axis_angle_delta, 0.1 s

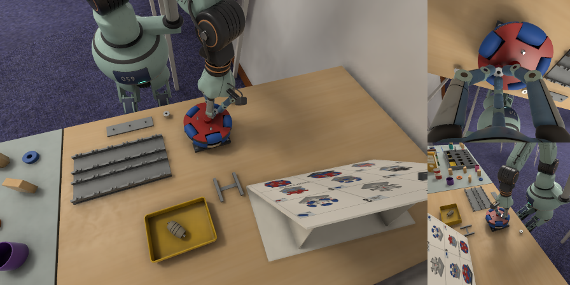R 406 299 96, -1 0 -100, -1 -100 0, 15, tips 0 -15 147, 13 8 146, -14 7 147. Base. Camera 791 215 572, -49 11 -86, 17 98 3

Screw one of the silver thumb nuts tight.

position: 0.0 0.0 -0.3; rotation: 0.00 0.00 -1.00 29.2; gripper: 1.3; thumb: 0.0 0.1 -0.1; index: -0.2 -0.1 0.0; middle: 0.0 -0.2 0.0
base: 0.0 0.0 0.0
